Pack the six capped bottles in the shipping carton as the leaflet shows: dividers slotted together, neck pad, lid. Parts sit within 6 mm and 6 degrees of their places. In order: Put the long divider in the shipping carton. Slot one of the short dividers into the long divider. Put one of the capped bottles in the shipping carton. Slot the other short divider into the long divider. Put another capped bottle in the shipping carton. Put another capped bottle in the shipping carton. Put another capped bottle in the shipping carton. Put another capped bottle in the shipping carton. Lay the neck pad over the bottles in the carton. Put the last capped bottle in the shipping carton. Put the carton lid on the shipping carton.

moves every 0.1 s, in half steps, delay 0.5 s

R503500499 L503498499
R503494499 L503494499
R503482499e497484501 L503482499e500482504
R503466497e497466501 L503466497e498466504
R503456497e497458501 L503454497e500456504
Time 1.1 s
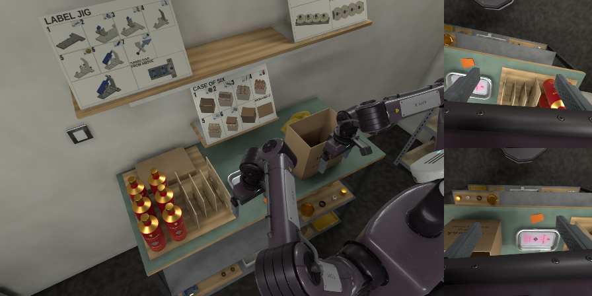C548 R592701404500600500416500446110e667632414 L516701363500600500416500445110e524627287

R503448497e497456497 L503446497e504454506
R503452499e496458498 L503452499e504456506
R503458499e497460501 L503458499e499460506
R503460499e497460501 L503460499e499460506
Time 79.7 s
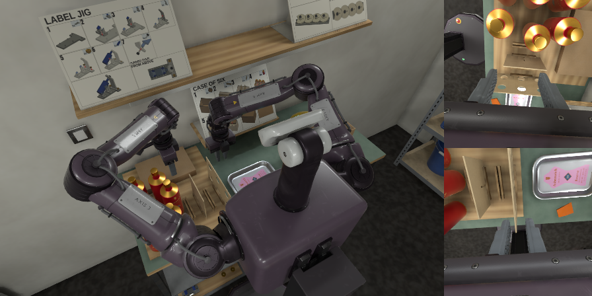C548 R489724432500600501589500546022e562629426 L443705406501600500454501589060e427619336

B500505500
hold
hold
hold
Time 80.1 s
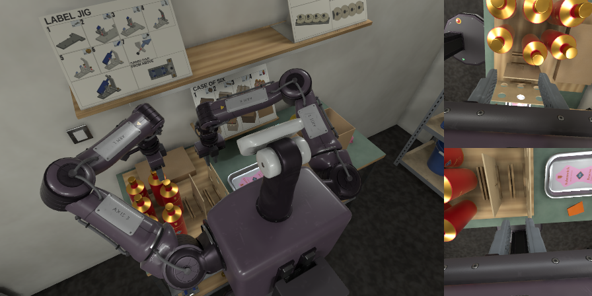C548 R480724427500600501589500546022e552629421 L433704401501600500454501589060e417619330

hold
hold
hold
hold
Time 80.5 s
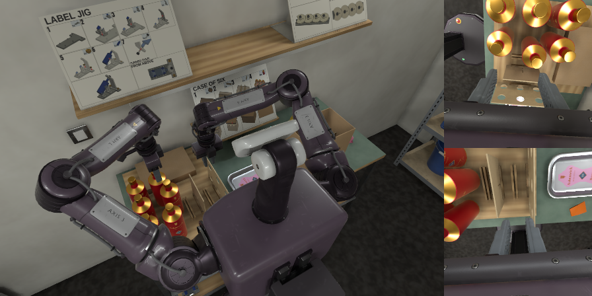C548 R479725427500600501589500546022e550629420 L432705400501600500454501589060e414619329

hold
hold
hold
hold
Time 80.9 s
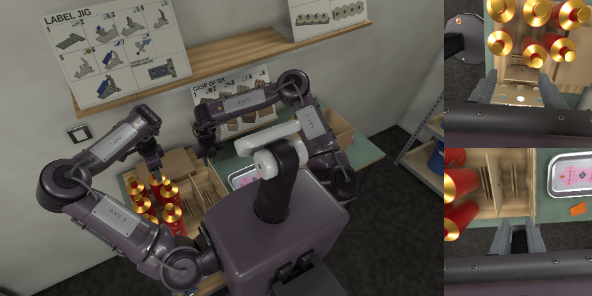C548 R479724426500600501589500546022e550629420 L432704400500600500454501589060e414619329

hold
hold
hold
L502500501500502500500
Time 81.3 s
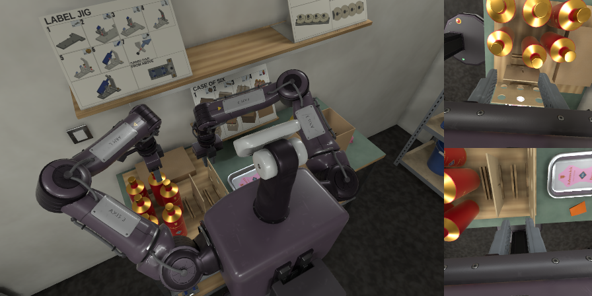C548 R479724426500600501589500546022e550629420 L432704400501600500454501589060e414619329

L503504503500506500500
L504508506500512500500
L505512509500516500500
L503516512500520500500
L504520517502526501500
L503524519502530501500
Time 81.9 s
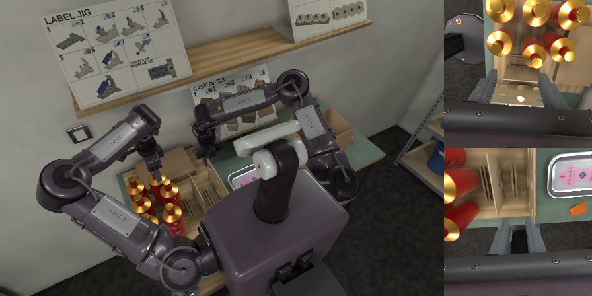C548 R479724426500600501589500546022e550629420 L432705401501600500455501590060e414619329

L503526519499532502500
L502526520500532500500
L502526520502534501500
L502526520502534501500e505522530
